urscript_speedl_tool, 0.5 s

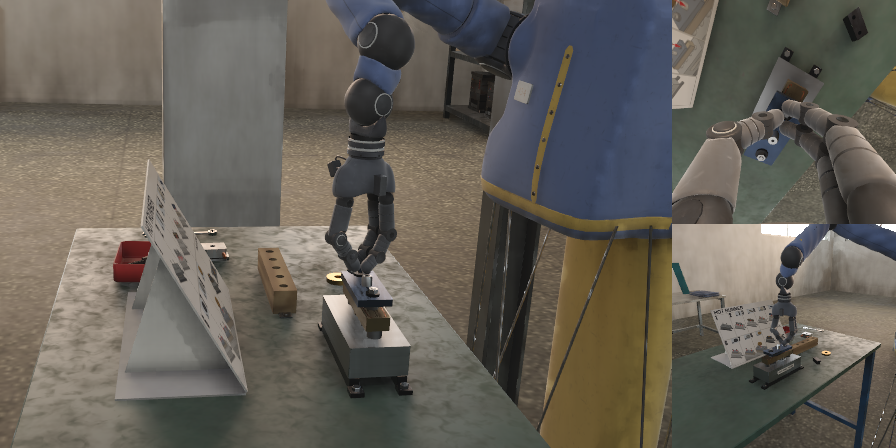R 63 446 1294, 0 100 -1, 81 0 59, 0, tips 0 -12 176, 15 7 176, -15 5 176. Base. Camera 604, 2 29 96, 100 -5 0

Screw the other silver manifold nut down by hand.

speedl(in_tool([0.004, 0.003, 0.000, 0.01, -0.02, 1.89]), a=5)
rq_move(255)
set_thumb([0.000, 0.000, 0.000])
set_index([0.000, 0.000, 0.000])
set_middle([0.000, 0.000, 0.000])
set_base([0.000, 0.000, 0.000])
